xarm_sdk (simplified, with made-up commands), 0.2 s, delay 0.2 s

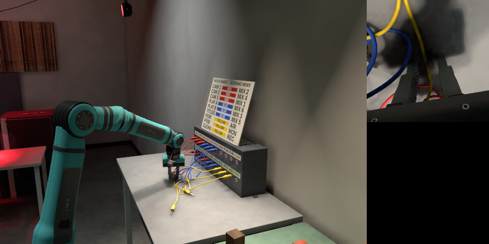R 559 496 14, 1 21 -98, -100 7 1, 28. Camera 386 -944 604, 15 97 -20, 99 -16 -1
arm.set_servo_cartesian([558.7, 495.8, 13.9, 179.7, 12.1, -94.2])
arm.set_gripper_position(214)

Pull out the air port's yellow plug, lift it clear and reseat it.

arm.set_servo_cartesian([558.5, 495.6, 13.4, 179.6, 12.1, -94.2])
arm.set_gripper_position(0)
